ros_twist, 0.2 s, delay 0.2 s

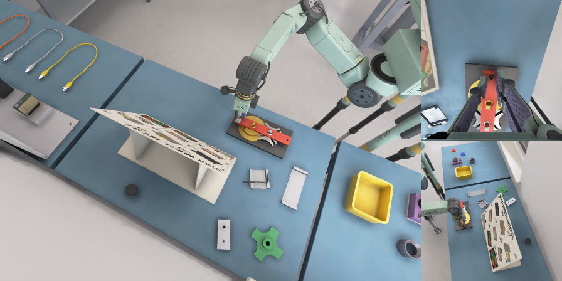R 705 85 61, 0 1 -100, -36 -93 -1, 17. Base. Camera 823 506 776, -1 -40 -92, -100 -2 2

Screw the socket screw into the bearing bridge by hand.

twist: {linear: {x: 0.003, y: -0.010, z: 0.001}, angular: {x: 0.01, y: 0.00, z: 1.62}}
gripper: {position: 0.017}
cmd_vel: {linear: {x: 0.000, y: 0.000}, angular: {z: 0.00}}
